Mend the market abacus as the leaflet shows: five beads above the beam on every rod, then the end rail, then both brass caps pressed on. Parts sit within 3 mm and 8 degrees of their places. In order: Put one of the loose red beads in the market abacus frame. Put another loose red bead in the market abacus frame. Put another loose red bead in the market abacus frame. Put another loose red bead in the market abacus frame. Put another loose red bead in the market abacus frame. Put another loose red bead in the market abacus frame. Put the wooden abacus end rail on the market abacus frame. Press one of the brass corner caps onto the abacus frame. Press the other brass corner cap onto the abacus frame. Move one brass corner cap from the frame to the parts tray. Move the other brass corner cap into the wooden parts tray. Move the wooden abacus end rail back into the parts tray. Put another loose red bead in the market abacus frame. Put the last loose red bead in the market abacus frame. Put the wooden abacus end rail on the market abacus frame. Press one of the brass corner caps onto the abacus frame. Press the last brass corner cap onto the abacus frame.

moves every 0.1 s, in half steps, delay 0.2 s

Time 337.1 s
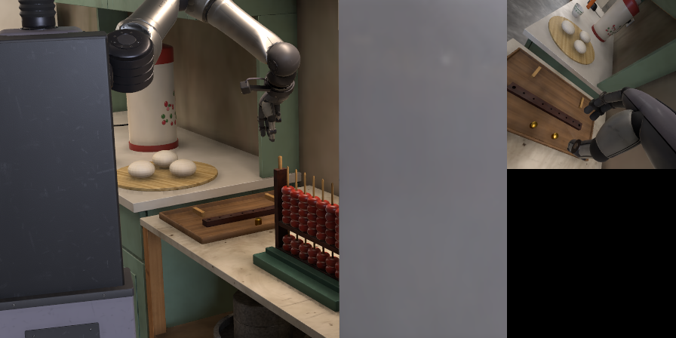C515 R502602713500600500476500597040t513513605i520565605m506566605r492534555e454522722

R473572560500464500500
R473574555500474500500
R474576553
R475578547
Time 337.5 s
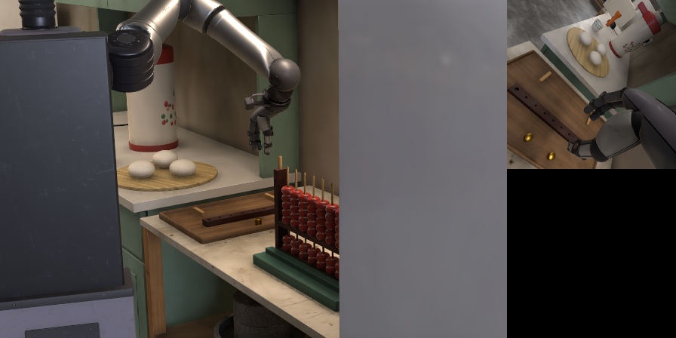C515 R498613724500600499456500590040t513513605i520565605m506566605r492534555e453527724

R480582543
R482582534
R485582528
R487576518
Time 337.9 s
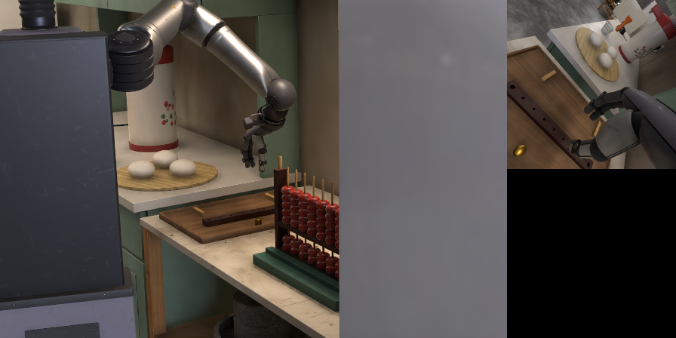C515 R494625732500600499450501587040t513513605i520565605m506566605r492534555e454534726

R491570509
R493560504502500499500
R496550502
R498536501
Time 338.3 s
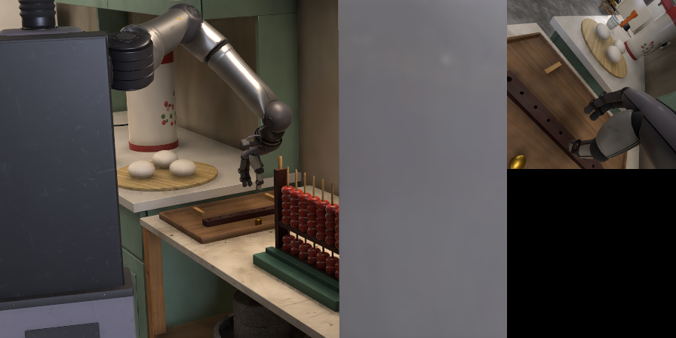C515 R492638735499600499450500587040t513513605i520565605m506566605r492534555e456541727

R498526501
hold
hold
hold
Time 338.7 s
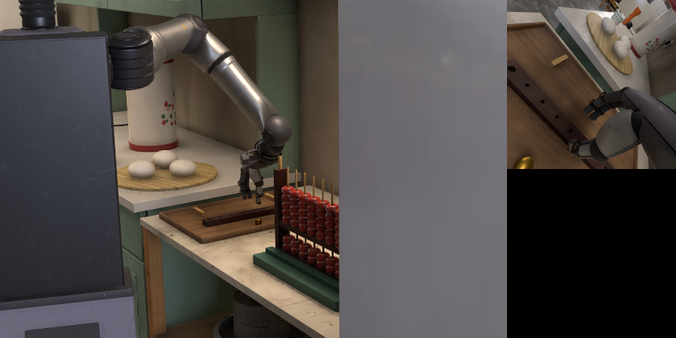C515 R492645736500600500450500587040t513513605i520565605m506566605r492534555e458546727

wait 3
R499500498
hold
hold
R499498498
hold
hold
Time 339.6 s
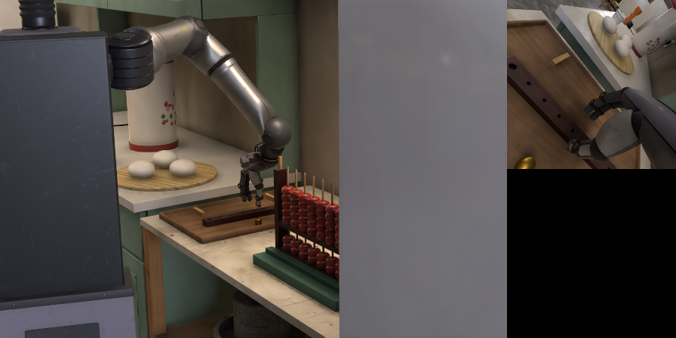C515 R492646736500600500450500587040t513513605i520565605m506566605r492534555e458547727

R499500498
R499504498
R499510498
R498516496
R497520499
R498524501
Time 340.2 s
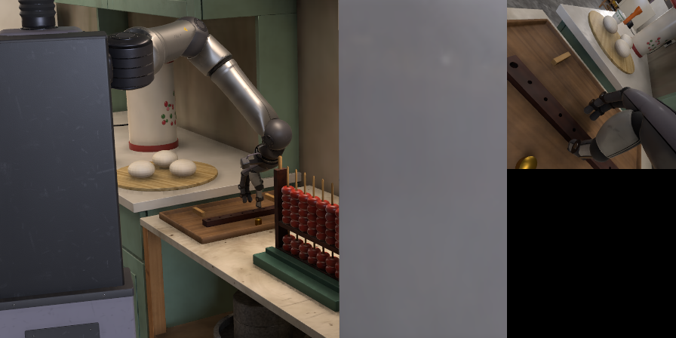C515 R492647736500600500450500587040t513513605i520565605m506566605r492534555e459548727

R498524501
R497522499
R497516499
R499512498
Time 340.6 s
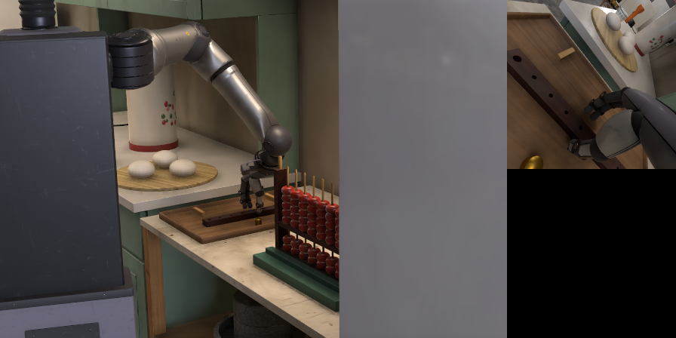C515 R492651736500600500450500587040t513513605i520565605m506566605r492534555e460550727

hold
hold
hold
hold
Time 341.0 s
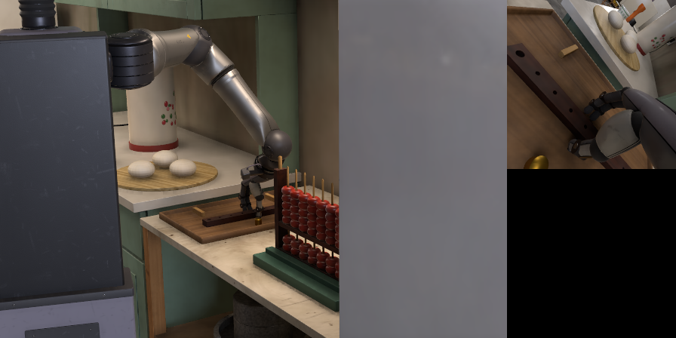C515 R492653736500600500450500587040t513513605i520565605m506566605r492534555e460552726

Rt500505500i500495500m500495500
hold
Rt500505500m500495500
Rt500505500i500496500m500495500
Rt500505500i500496500m500495500
Rt500505500i500496500m500495500
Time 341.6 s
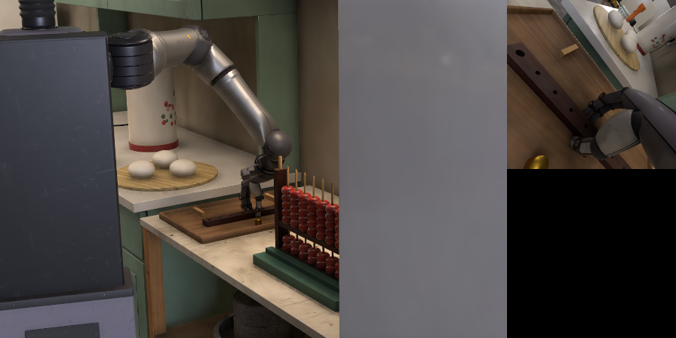C515 R492653736500600500450500587031t513517605i520561605m505561605r492534555e460552726

Rt500505500i500496500m500495500
Rt500505500i500496500m500495500
Rt500501499i499500500m500499499
Rt500509497i499497499m500496498r500500499
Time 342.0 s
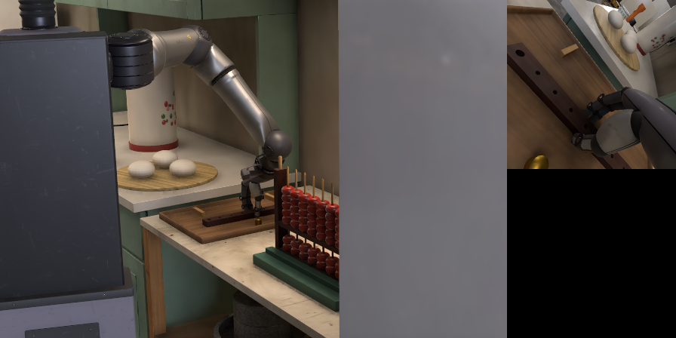C515 R492653736500600500450500587021t513522605i520556605m506556606r492534555e460552726

Rt501518494i499493498m499492497r500500498
Rt502524492i499490497m499489496r500500497
Rt502522492
Ri498489497m500488495r500500498
Rr500500498
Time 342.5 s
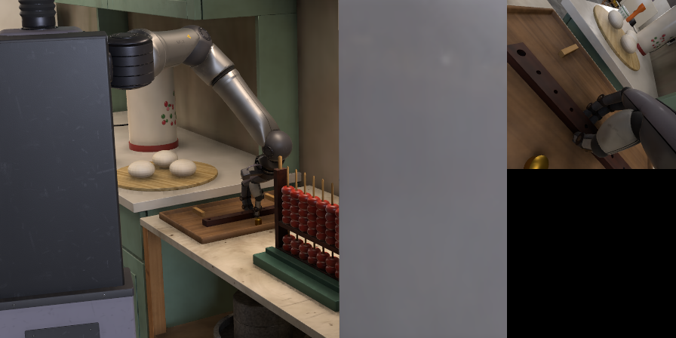C515 R492653736500600500450500587019t513524604i520556605m505555605r492534554e460552726

R499496498r500500498
R499492498
R497484499r500500498
R497476499
R496468500
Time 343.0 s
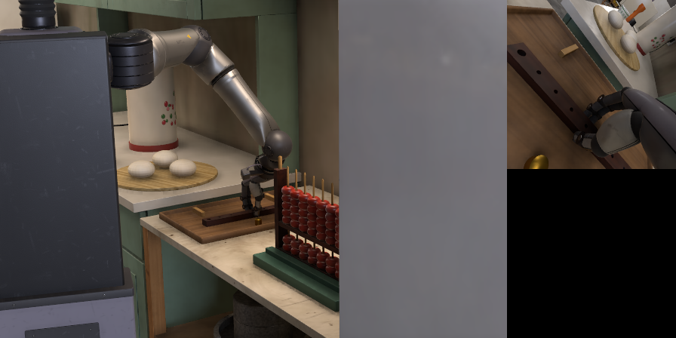C515 R492653736500600500450500587018t513524604i519556605m506555605r492534551e460552726

R497458499r500501498
R497448499
R498440496
R499432494
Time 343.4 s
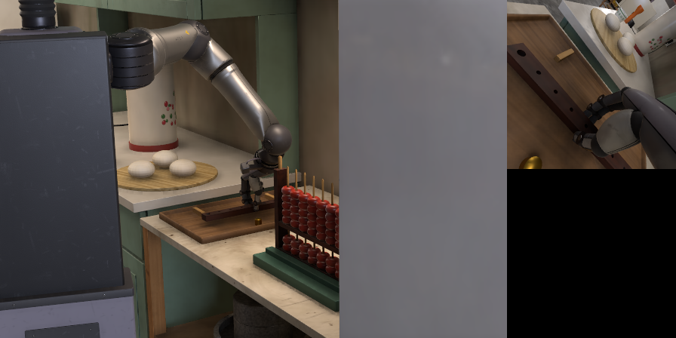C515 R492649736500600500450500587018t513524604i519556605m506555605r492534549e459549727

R501426493t502521493r500501499
R502424490
R502422487
R503422485
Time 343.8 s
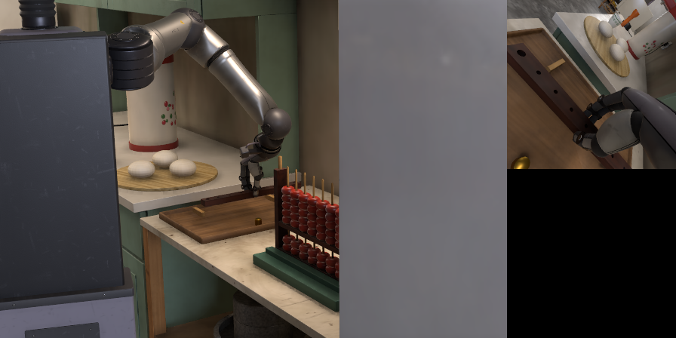C515 R492639735500600500450500587018t513524604i519556605m506555605r492535547e456542727

R507424483
R509426479
R511428474
R514428470500502500500
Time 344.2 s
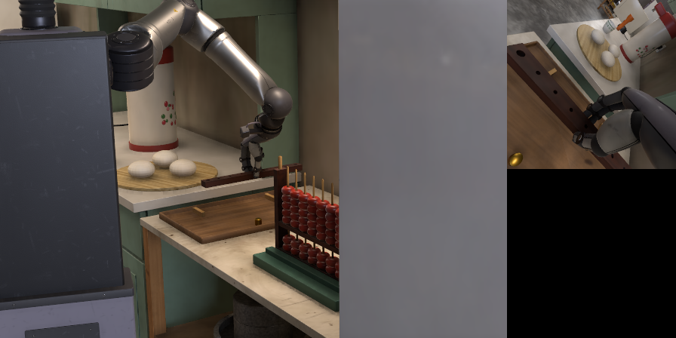C515 R493627733500600500450500587018t513524604i519555605m506555605r492536547e453534727

R515432465500506500500
R516434462500514500500
R514436458500522500500
R515438456500528500500
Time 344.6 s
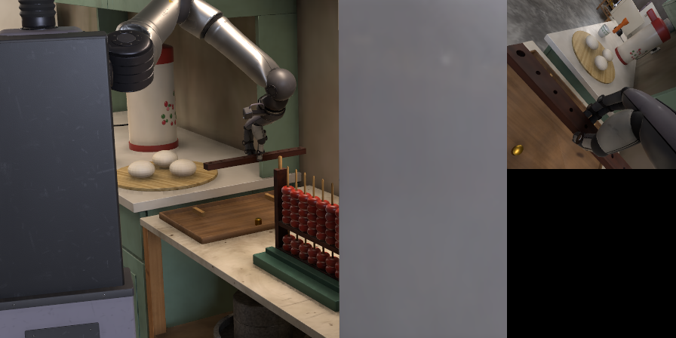C515 R495616729500600500451500587018t513524604i519555605m506555605r492536547e452528725

R517438455500532500500
R516440453500534500500
R518442452500536500500
R516446449500536500500
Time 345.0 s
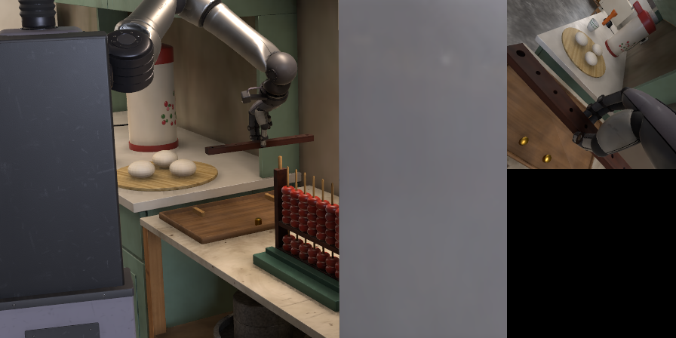C515 R498607723500600500463500593018t513524604i519555605m506555605r492536547e451523723

R518450445500536500500
R519454442500536500500
R520460440500536500500
R520464435500536500500
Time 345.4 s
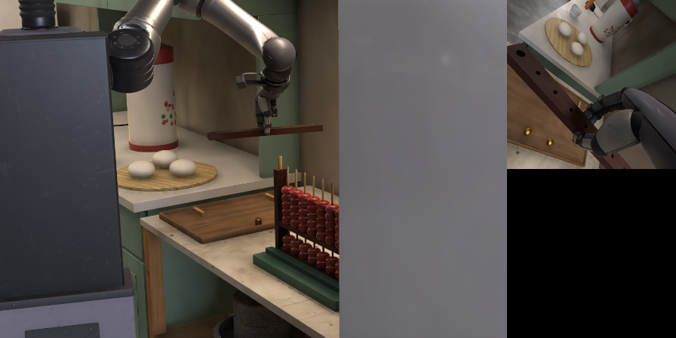C515 R501598715500600500482500598018t513524604i519555605m506555605r492536547e450518721

R521468432500534500500
R520470431500534500500
R522474430500534500500
R521478428500536500500
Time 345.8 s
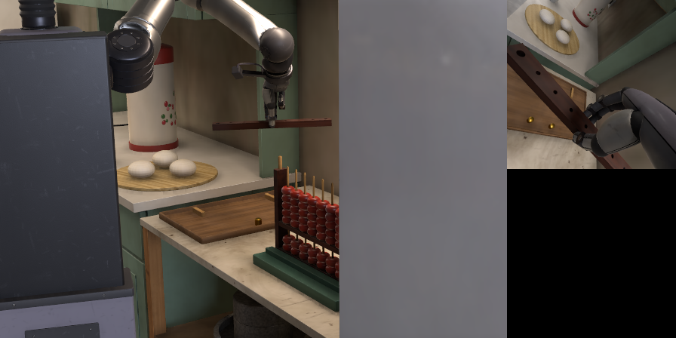C515 R505592705500600500501500600018t513524604i519555605m506555605r492536547e453516719

R520484426500536500500
R519486424500536500500
R519488424499536498500
R520490426499536498500
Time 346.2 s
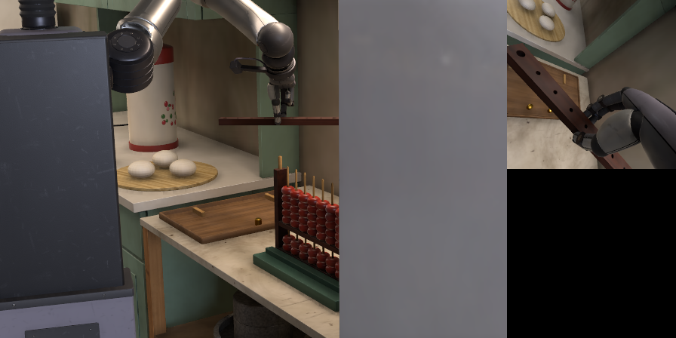C515 R508589694500600501520499598018t513524604i519555605m506555605r492536547e457515716

R519492429499536498500
R519494429500536500500
R516494428500534500500i500490497m498488495r500501500
R515494426500534500500
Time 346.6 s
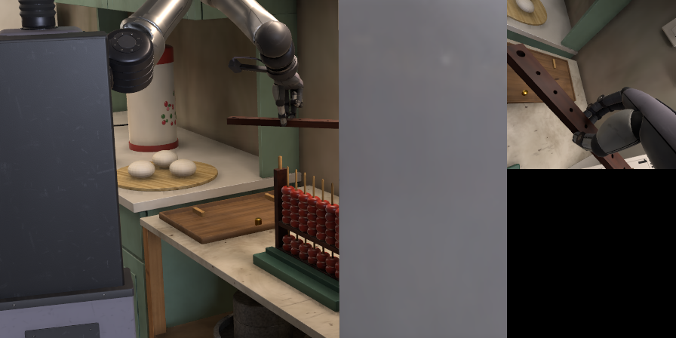C515 R512587682501600501539499592018t513524604i519555605m506555605r492536547e464515713

R515494426500534500500
R515494426499536498500
R513496427499536498500
R513498427499536498500
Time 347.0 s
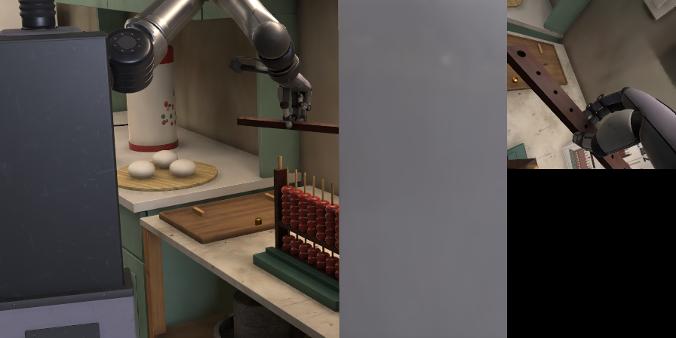C515 R515587671501600501555499583018t513524604i520555605m504555605r492536547e470516709

R512500425500536500500
R512500425500536500500
R512500424500536500500
R512500424500532500500
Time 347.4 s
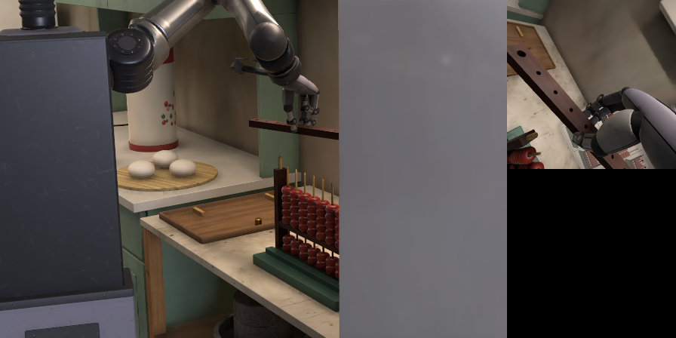C515 R518586660501600501570499571018t513524604i520555605m504555605r492537547e477518705

R512502425499530498500
R511504426499522498500
R511508431499514498500
R507518440t501522493m500489496
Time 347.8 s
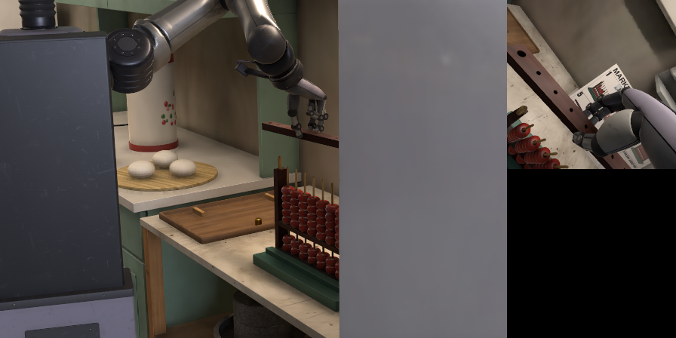C515 R520587648501600501582499557018t513524604i520555605m504555605r492537547e484521699

R505530454
R501536472
R500536487
R497530495
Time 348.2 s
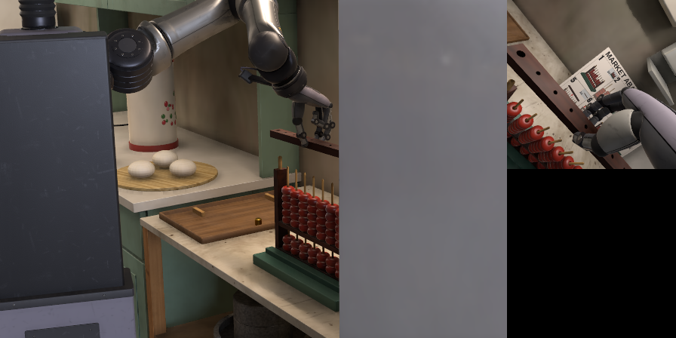C515 R522589638502600501585498552018t512524605i521555605m504555605r492537547e491526693

R497522499
R498514501
hold
R498502501
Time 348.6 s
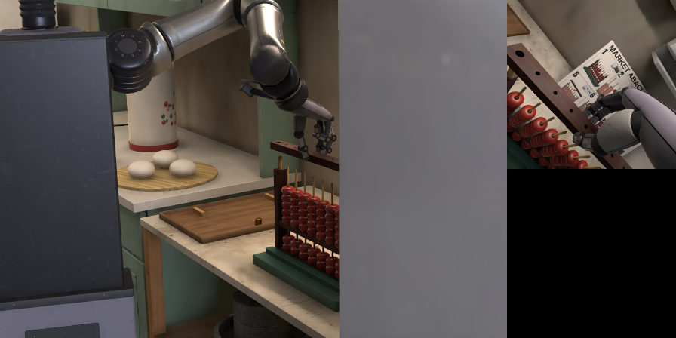C515 R522595636502600500585498552018t512524605i521555605m504555606r492537547e493528690

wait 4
R496498502
hold
hold
R496500502
R497502504500502500500
